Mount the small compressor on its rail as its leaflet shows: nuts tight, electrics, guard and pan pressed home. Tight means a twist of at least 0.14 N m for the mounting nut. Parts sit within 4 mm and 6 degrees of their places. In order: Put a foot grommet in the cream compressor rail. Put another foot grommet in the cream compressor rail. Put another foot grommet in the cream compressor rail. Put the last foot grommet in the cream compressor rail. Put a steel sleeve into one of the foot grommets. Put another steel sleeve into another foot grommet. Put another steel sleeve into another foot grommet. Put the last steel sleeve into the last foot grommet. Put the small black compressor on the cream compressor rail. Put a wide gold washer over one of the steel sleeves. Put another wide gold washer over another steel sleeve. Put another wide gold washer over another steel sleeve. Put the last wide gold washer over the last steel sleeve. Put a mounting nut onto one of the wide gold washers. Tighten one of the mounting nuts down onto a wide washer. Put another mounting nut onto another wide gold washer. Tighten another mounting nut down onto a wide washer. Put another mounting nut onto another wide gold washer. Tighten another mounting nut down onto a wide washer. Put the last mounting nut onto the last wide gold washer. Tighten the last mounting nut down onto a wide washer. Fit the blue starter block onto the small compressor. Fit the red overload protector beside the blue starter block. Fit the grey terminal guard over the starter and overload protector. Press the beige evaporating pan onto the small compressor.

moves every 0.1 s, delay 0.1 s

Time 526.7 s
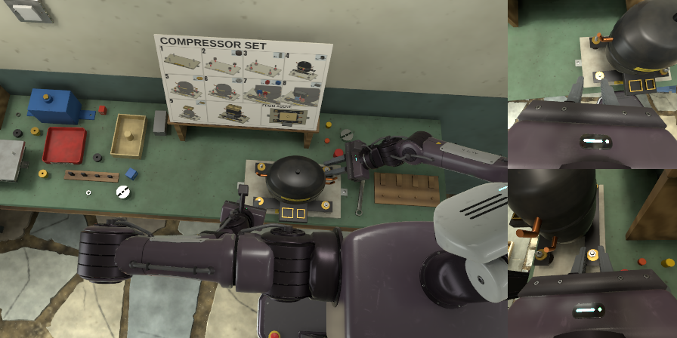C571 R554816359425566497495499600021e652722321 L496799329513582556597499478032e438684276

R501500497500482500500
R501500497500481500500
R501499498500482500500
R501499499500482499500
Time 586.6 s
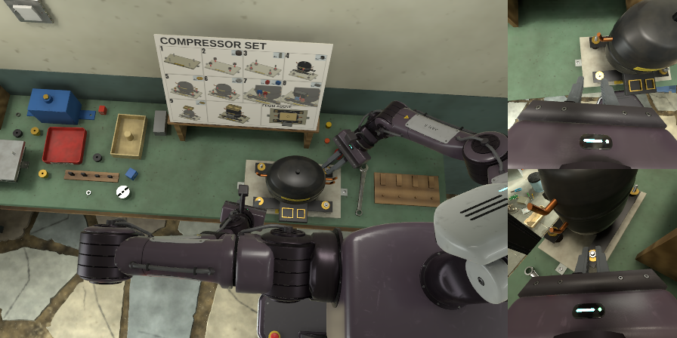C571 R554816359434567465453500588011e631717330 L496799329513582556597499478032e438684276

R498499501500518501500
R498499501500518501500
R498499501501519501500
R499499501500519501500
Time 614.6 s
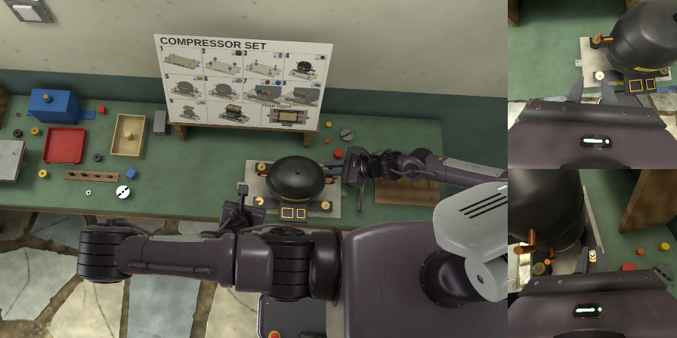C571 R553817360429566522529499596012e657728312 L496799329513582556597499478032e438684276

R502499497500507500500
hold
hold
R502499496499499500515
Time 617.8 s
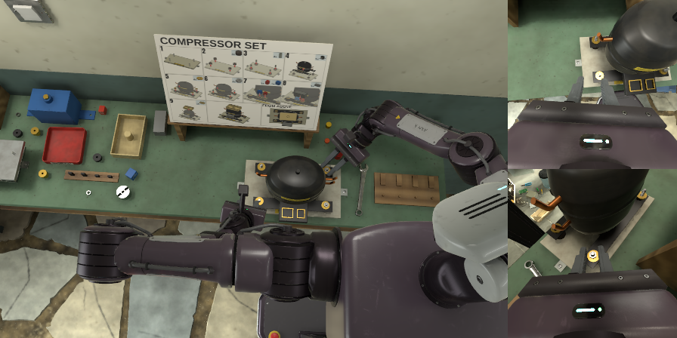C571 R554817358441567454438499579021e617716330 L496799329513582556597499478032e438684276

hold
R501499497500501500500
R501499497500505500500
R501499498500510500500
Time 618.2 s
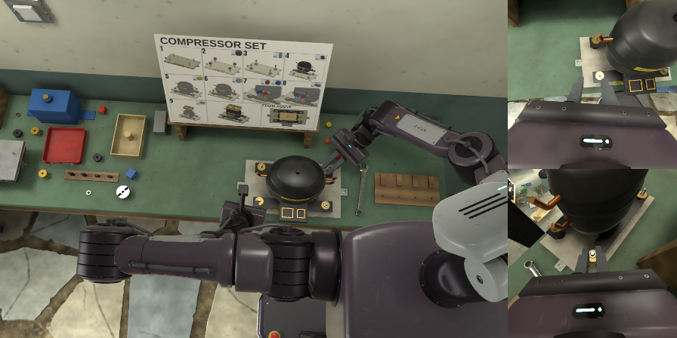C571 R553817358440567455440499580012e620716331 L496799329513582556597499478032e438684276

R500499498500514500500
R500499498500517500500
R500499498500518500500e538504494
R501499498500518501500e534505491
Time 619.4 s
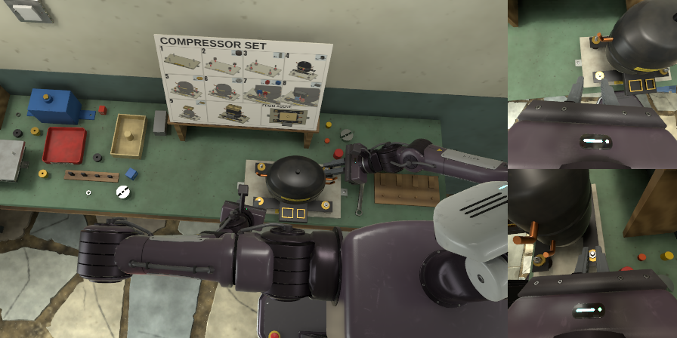C571 R553817360426567510513499599012e655724317 L496799329513582556597499478032e438684276

R501498498500515501500e507512484
R501498498500512501500
R501498497500507501500
R501498497
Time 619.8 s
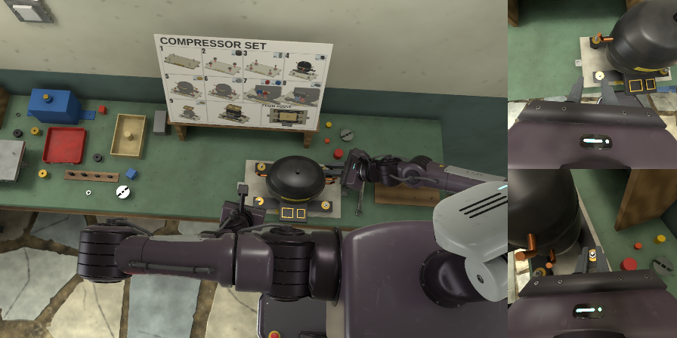C571 R553817360431567528537499593012e658729310 L496799329513582556597499478032e438684276

hold
hold
R501498497500499500515
R501498497500499500509
hold
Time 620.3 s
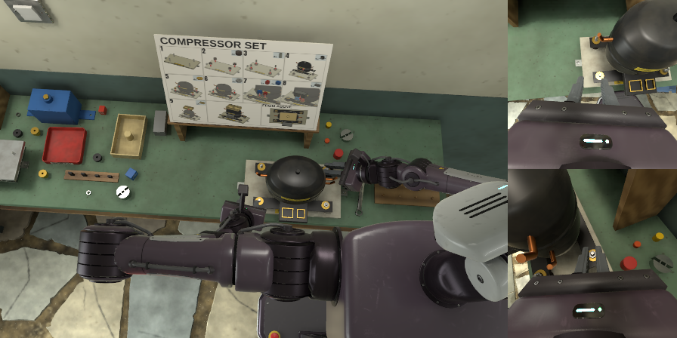C571 R553817360431567528537499593012e658729310 L496799329513582556597499478032e438684276

hold
hold
hold
R500500500500497501500
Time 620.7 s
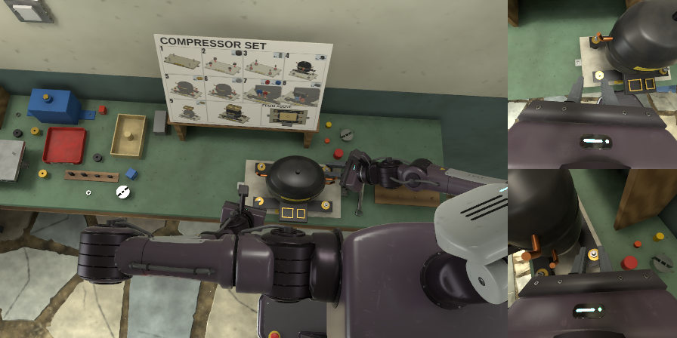C571 R553817359431567528537499593021e658729310 L496799329513582556597499478032e438684276

R500500499500492501500
R501499498500488500500
R501499498500484499500
R500499498500482500500
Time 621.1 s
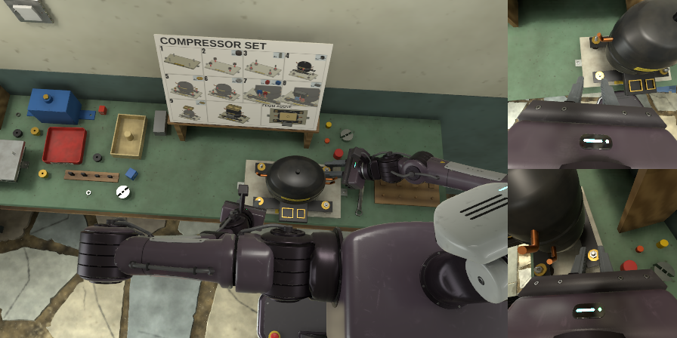C571 R553817359427566518524499597021e657727313 L496799329513582556597499478032e438684276

R501499498500481500500
R501499497500481500500
R501499499500482500500
R501499498500482500500
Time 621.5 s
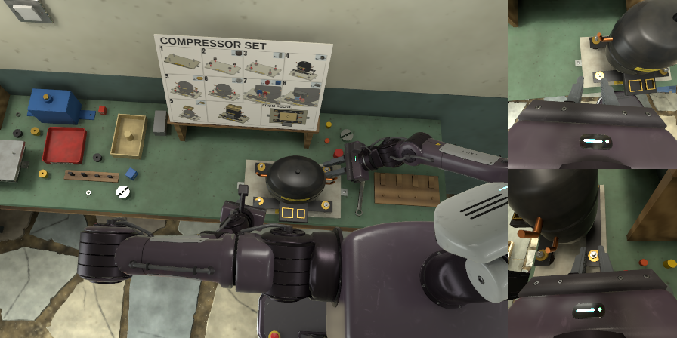C571 R553817359425566494492499600021e649722322 L496799329513582556597499478032e438684276

R501499498500481500500
R501500498500481499500
R501500498500482499500
R501499498500482500500
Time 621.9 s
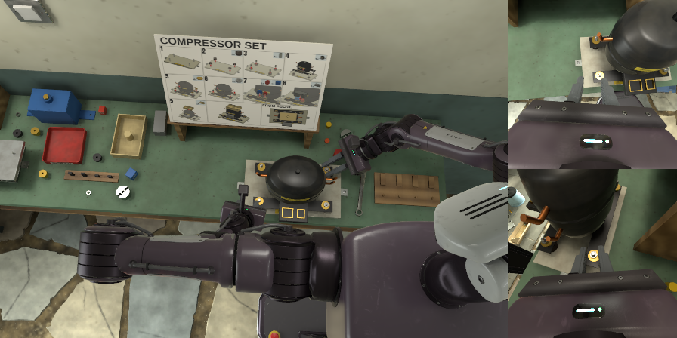C571 R553817358430567473464500593021e636717329 L496799329513582556597499478032e438684276

R501499497500482500500
R501499498500483500500
R501499498501486500500
R501498499501491500500
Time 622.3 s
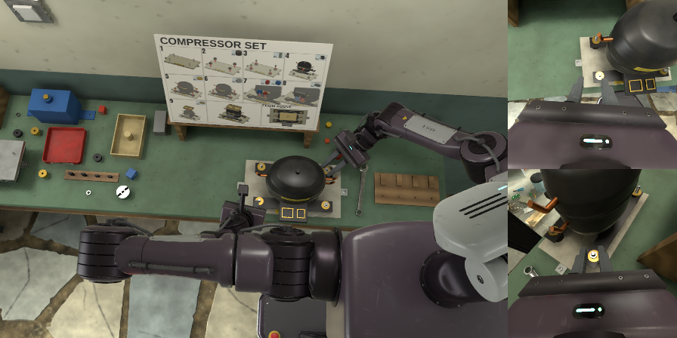C571 R553817358439567457441499581021e620716331 L496799329513582556597499478032e438684276

R502499498500496500500
R501499498
R501499498
R501499498500500500479
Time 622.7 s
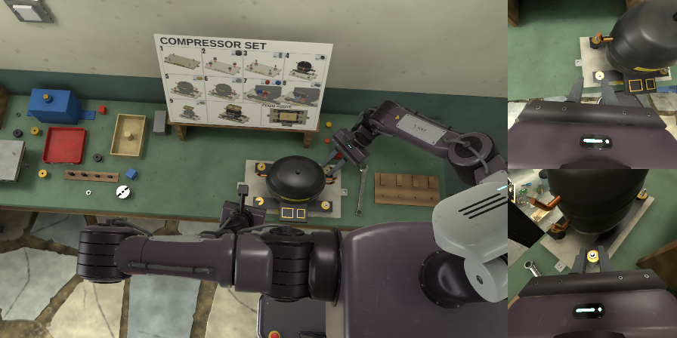C571 R553817358441567454438499579021e617716330 L496799329513582556597499478032e438684276

hold
hold
hold
hold
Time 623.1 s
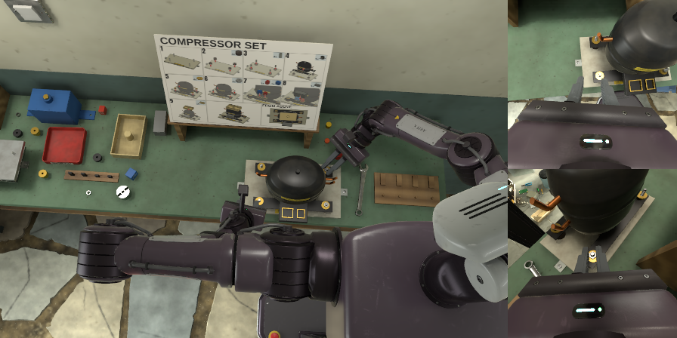C571 R553817358441567454438499579012e617716330 L496799329513582556597499478032e438684276

hold
R501499498500503500500
R501499498500508500500
R501499498500512500500
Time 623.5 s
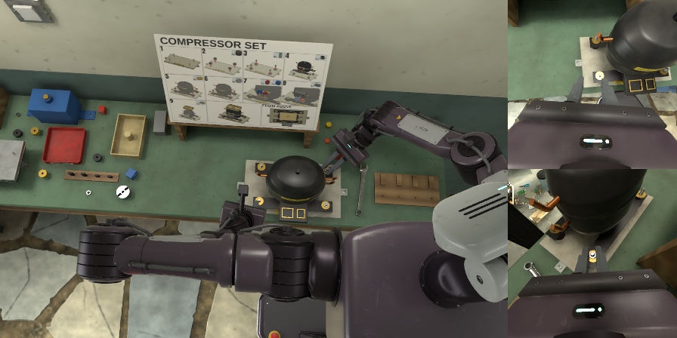C571 R553817358439567457441499581012e618716330 L496799329513582556597499478032e438684276

R501499498500515500500
R501499498500518500500
R501499498500518500500e536505492
R501499498500518501500
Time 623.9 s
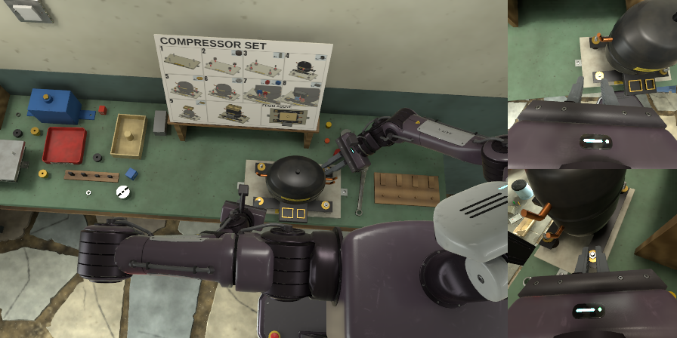C571 R553817359430567476466499594012e638717329 L496799329513582556597499478032e438684276

R501499498500518501500
R501499498499518500500
R502498498499518500500
R502498498499518501500
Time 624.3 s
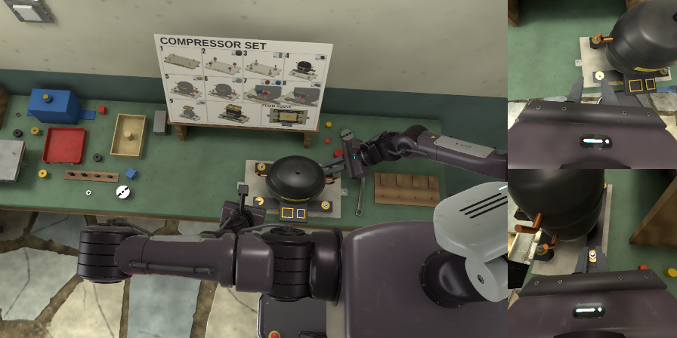C571 R553817359426567497495499600012e650721322 L496799329513582556597499478032e438684276

R502498498499518501500
R502498498499518501500
R502498498500518501500
R502498498500517501500
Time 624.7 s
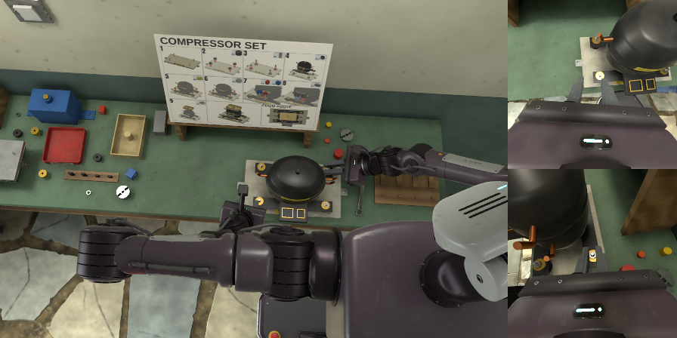C571 R553817360428567518523499597012e656726315 L496799329513582556597499478032e438684276

R502498497499514501500e506511485
R502498497499509501500
hold
hold
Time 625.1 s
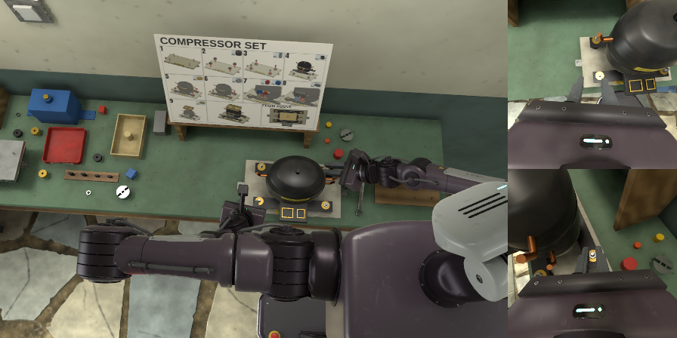C571 R553817360431566528537499593012e658729310 L496799329513582556597499478032e438684276

R502498497500500500514
R502498497500500500509
hold
hold
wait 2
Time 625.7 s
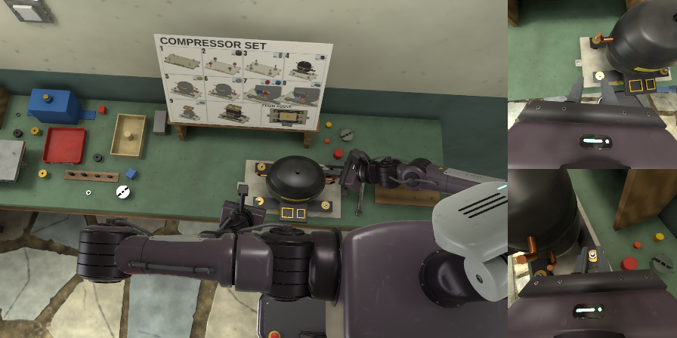C571 R553816360431566529537499593021e659729310 L496799329513582556597499478032e438684276

R501501498500499500500
R500500499500495500500
R500499499500490500500
R500499499500485500500
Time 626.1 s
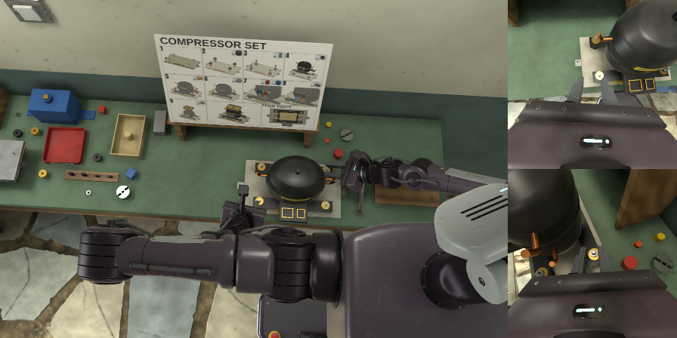C571 R554817359430566526534499594021e658729311 L496799329513582556597499478032e438684276

R501499498500482500500
R501499498500482500500
R501499498500482500500
R500499497500481500500
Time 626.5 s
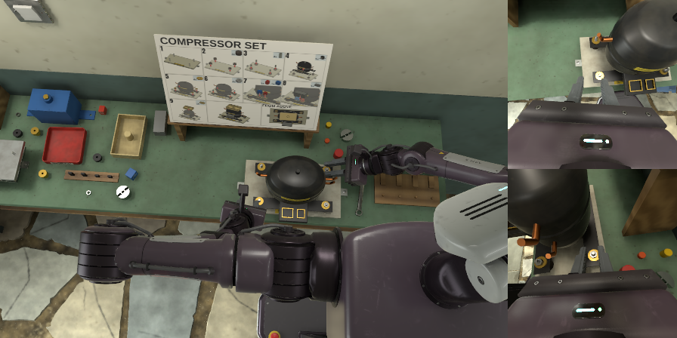C571 R553817359426566508510499600021e655725317 L496799329513582556597499478032e438684276

R500499498500481500500
R500500498500482500500
R501500498500482500500
R501499498500481500500
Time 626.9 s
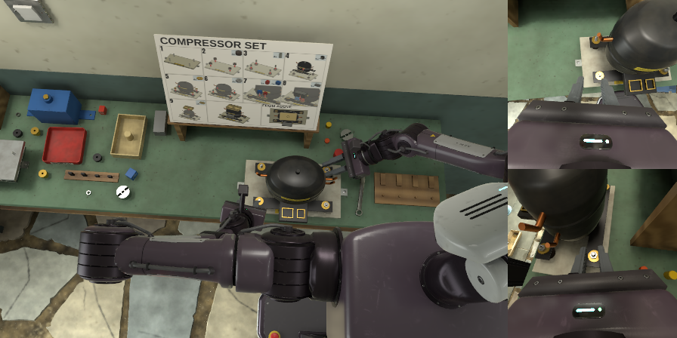C571 R553817358427566484477499597021e642719326 L496799329513582556597499478032e438684276

R501499498500481499500
R501499498500482499500
R501499498500483500500
R502499498500485500500
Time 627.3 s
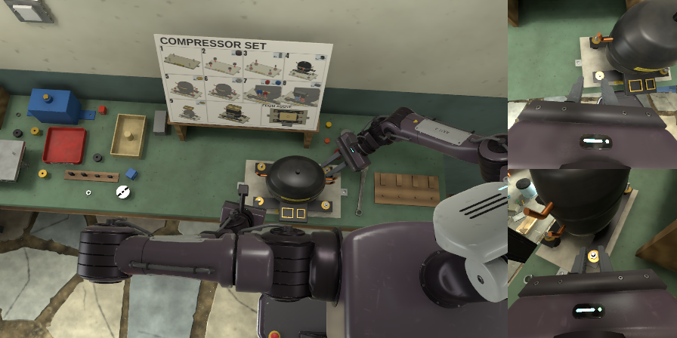C571 R553817358435567464451499587021e625716331 L496799329513582556597499478032e438684276

R502498498501487500500
R501498498
R501499498500498500500
hold
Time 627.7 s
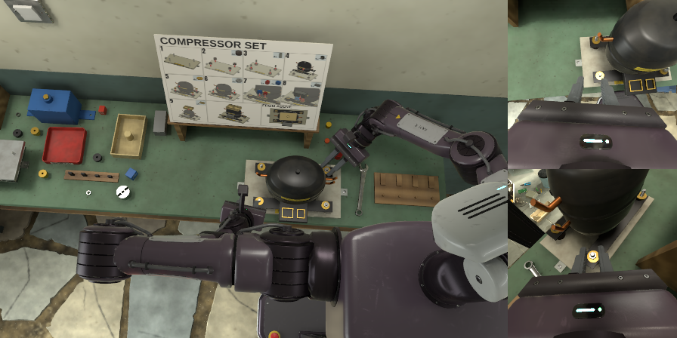C571 R553816358441567455438499579021e617716331 L496799329513582556597499478032e438684276

R501499498500500500479
hold
hold
hold
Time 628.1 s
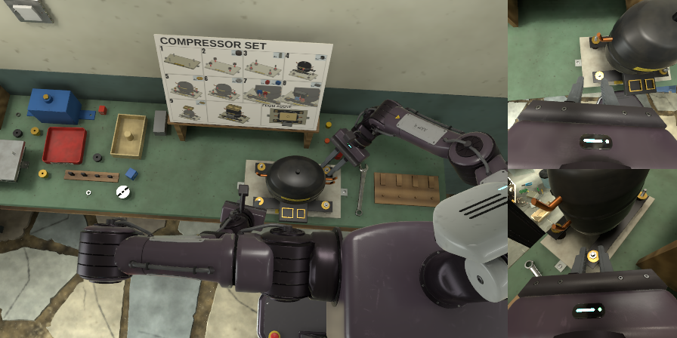C571 R553817358441567454438499579021e617716330 L496799329513582556597499478032e438684276

R501499498
hold
R501499498500501500500
R501500498500505500500
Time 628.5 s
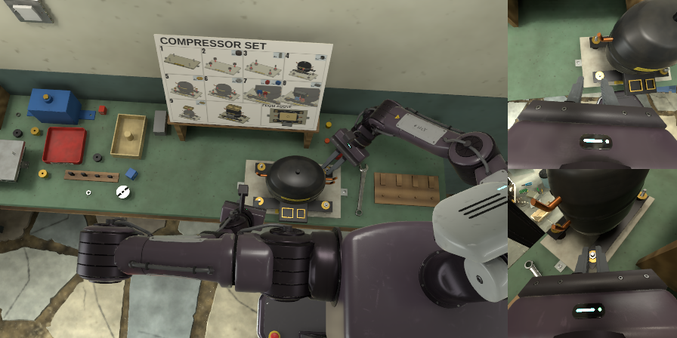C571 R553817358441567454438499579011e617716331 L496799329513582556597499478032e438684276

R501500498500510500500
R501500498500515500500
R501500498500517500500
R501500498500518500500e536504494
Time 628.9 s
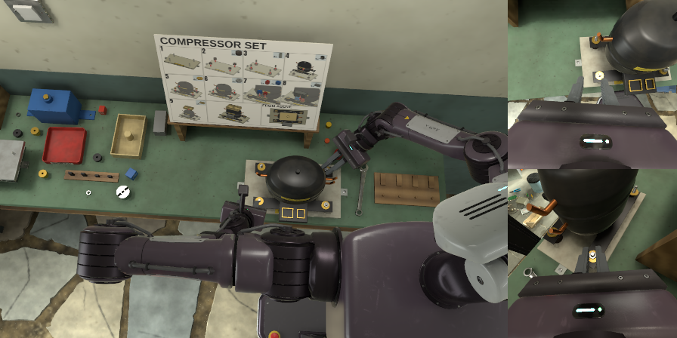C571 R553817358434567466454499589011e632717330 L496799329513582556597499478032e438684276

R501500498500518500500e533505491
R501500498500518500500
R501500498499518501500
R501499498499518501500
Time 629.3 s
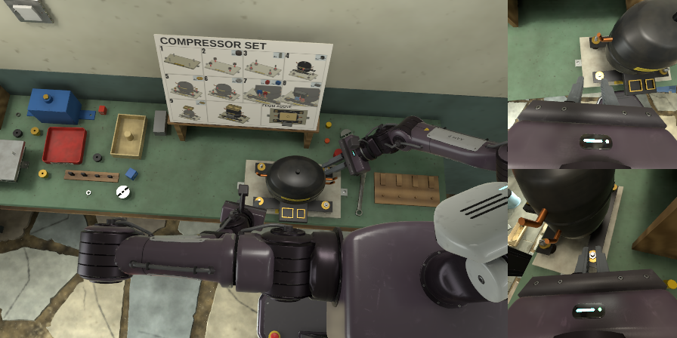C571 R553817359427567486480499598011e646720325 L496799329513582556597499478032e438684276

R502499498499518500500
R502499498500518500500
R502499498500518501500
R502499498499518501500
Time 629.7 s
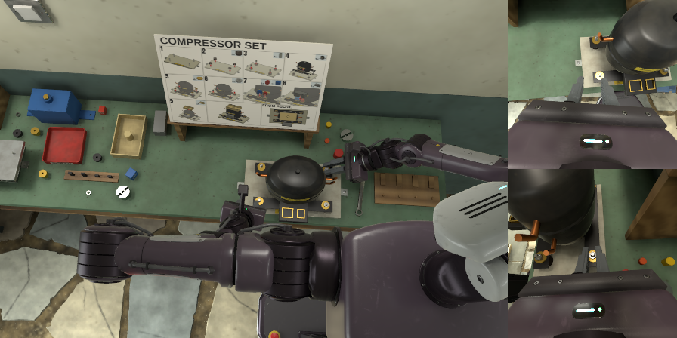C571 R553817360426567508509499600011e655724318 L496799329513582556597499478032e438684276

R502499498499517500500e509513483
R502499498499515500500
R502499497499512501500
R502499497499506501500
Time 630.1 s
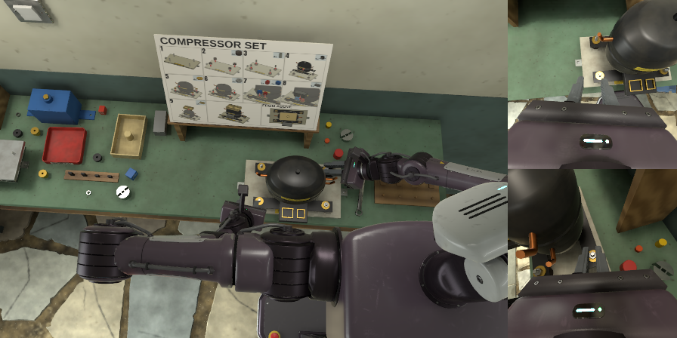C571 R553817360429567524532499595011e658728312 L496799329513582556597499478032e438684276

R502499497500502500500
hold
hold
R502499496499499500515
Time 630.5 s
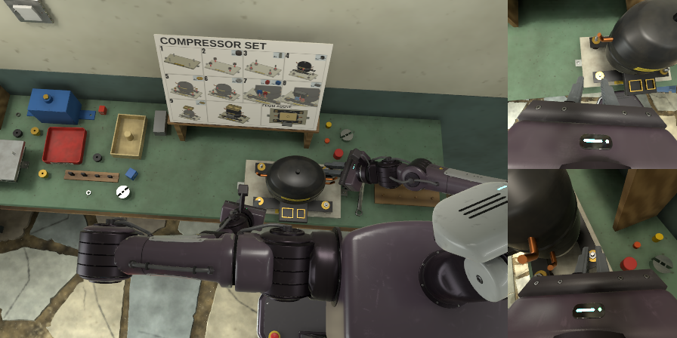C571 R553817360431566529538499593011e658729310 L496799329513582556597499478032e438684276

R502499496499499500509
hold
hold
hold
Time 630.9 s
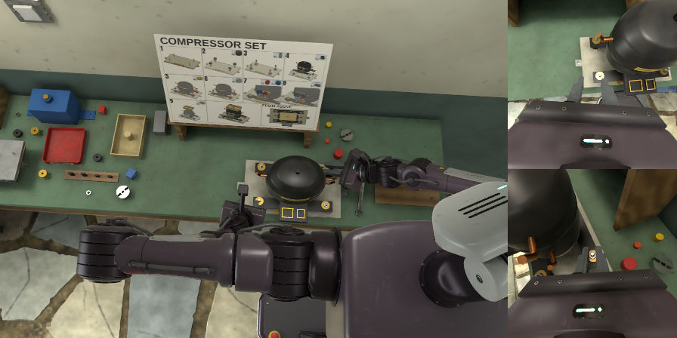C571 R553817360431566528537500593019e659729310 L496799329513582556597499478032e438684276

hold
R500500500500499500500
R500499500500495500500
R500499499500490500500
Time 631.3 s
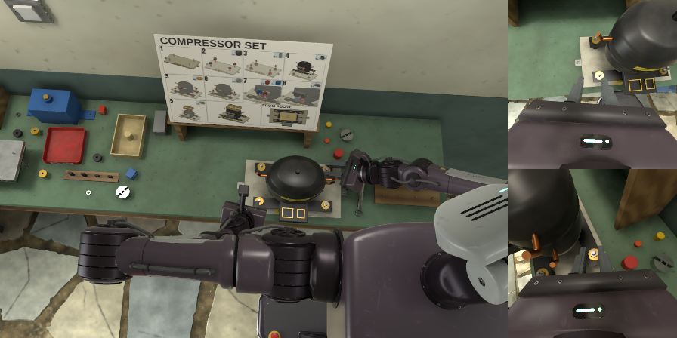C571 R553816359431566528537500593020e658729311 L496799329513582556597499478032e438684276

R500499499500485500500
R501500498500482500500
R501499498500482500500
R501499498500482500500
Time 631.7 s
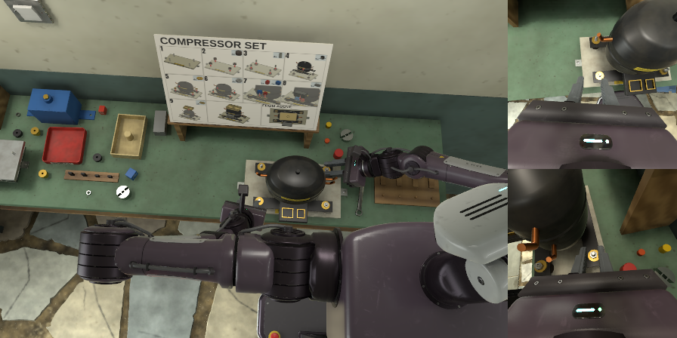C571 R553816359426566512516500599020e656726316 L496799329513582556597499478032e438684276

R501499498500482500500
R501499498500482500500
R500499498500481500500
R500500497500481500500
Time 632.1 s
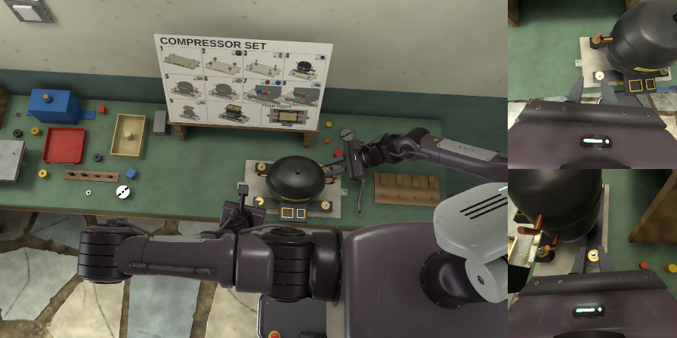C571 R553816359426566489485500599020e645720325 L496799329513582556597499478032e438684276

R501500498501482500500
R502499498501482500500
R502499497500481500500
R501499498500482499500
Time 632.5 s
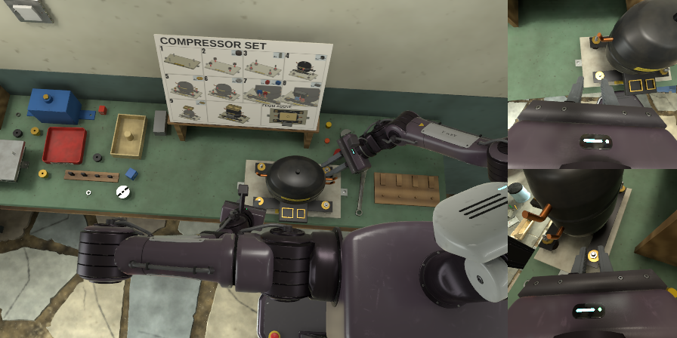C571 R553817358432566469457499590020e630716330 L496799329513582556597499478032e438684276

R500499498500485499500
R501498498500488500500
R501499498500493500500
hold
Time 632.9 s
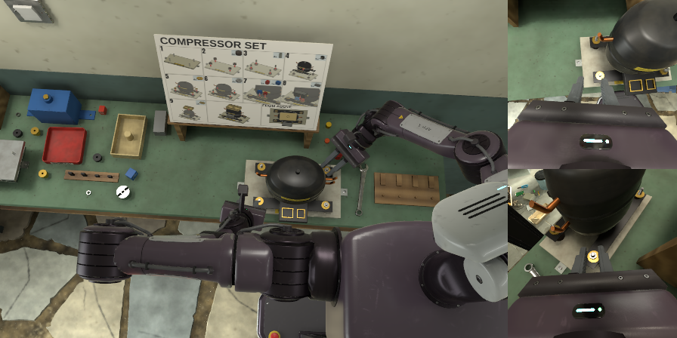C571 R553817358441567455439499579020e617716331 L496799329513582556597499478032e438684276

R502499498
R502499498500500500479
hold
hold
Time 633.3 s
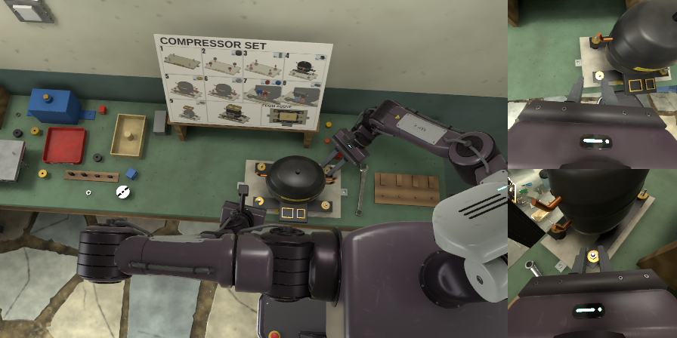C571 R554817358441567454438500579020e617716330 L496799329513582556597499478032e438684276

hold
hold
hold
R501499498500501500500
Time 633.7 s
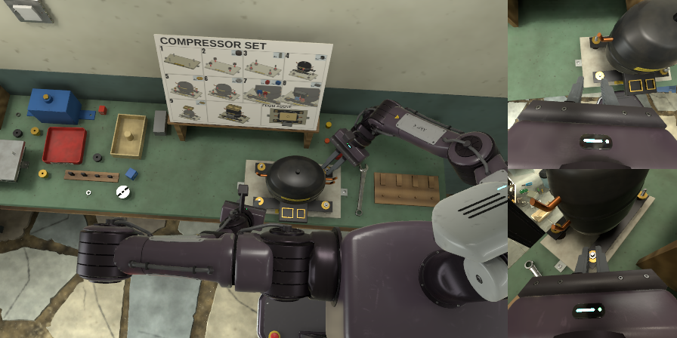C571 R553817358441567454438500579011e617716330 L496799329513582556597499478032e438684276

R502499498500505500500
R502499498500510500500
R501499498500514500500
R501499498500517500500
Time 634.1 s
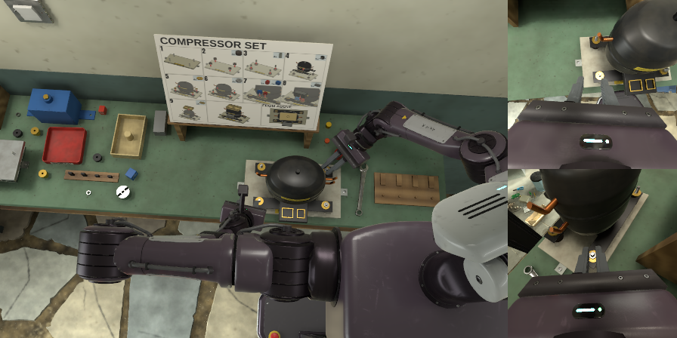C571 R553817358435567463450499587011e627716331 L496799329513582556597499478032e438684276

R501499498500518501500e537504493
R501499498500518501500e534506491
R501499498500518500500e530509488
R501499498499518500500
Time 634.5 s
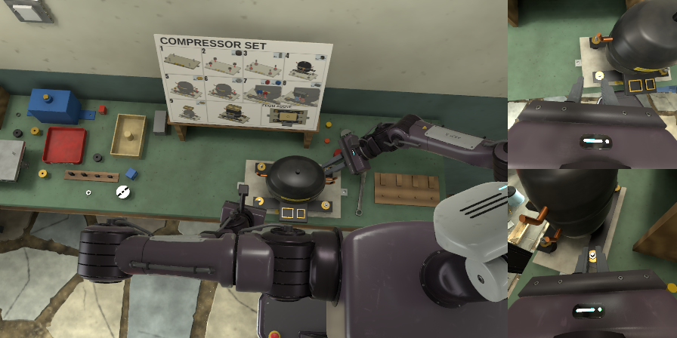C571 R553817359428567481473499596011e640718328 L496799329513582556597499478032e438684276

R501499498499518500500
R501499498499519501500
R502499498500519501500
R502499498500518501500
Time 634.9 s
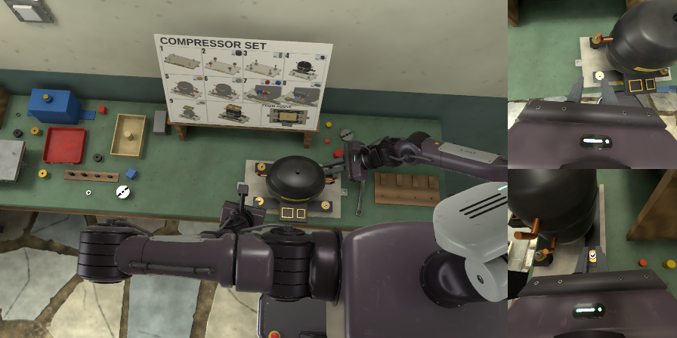C571 R553817359426567505506499600011e653723319 L496799329513582556597499478032e438684276

R502499498499517501500
R502499498499517501500
R502499497499516500500e507512483
R502499497499512500500
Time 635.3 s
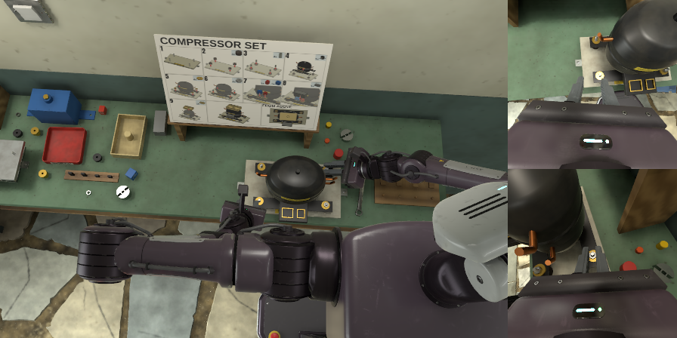C571 R553817360429566525532499595011e658728312 L496799329513582556597499478032e438684276

R502499497499506501500
hold
hold
R502499496500500500515
R502499496500500500509
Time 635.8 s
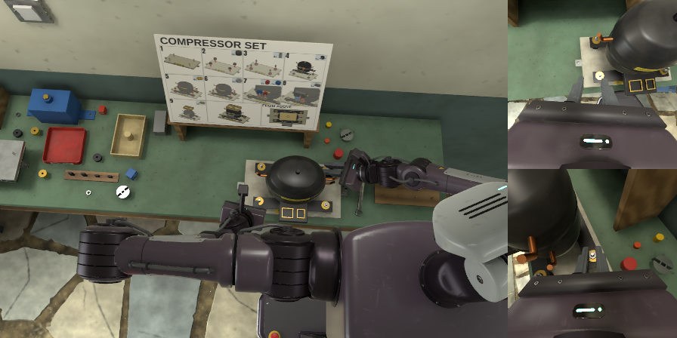C571 R553817360431566528537499593011e658729310 L496799329513582556597499478032e438684276

hold
hold
R501499499500499500500
R500499500500495500500
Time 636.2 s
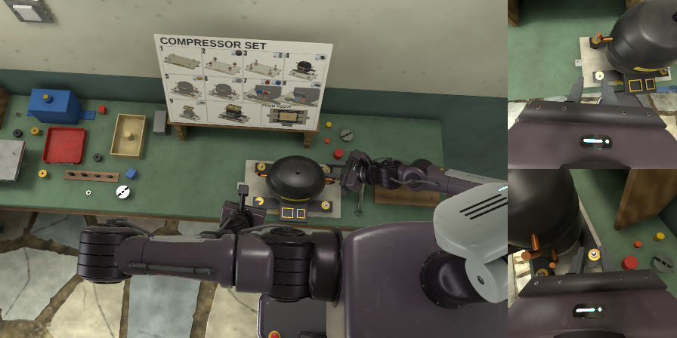C571 R554817359431566528537499593020e659729310 L496799329513582556597499478032e438684276

R500499500500490500500
R500499499500485500500
R501499498500483500500
R501499498500482500500
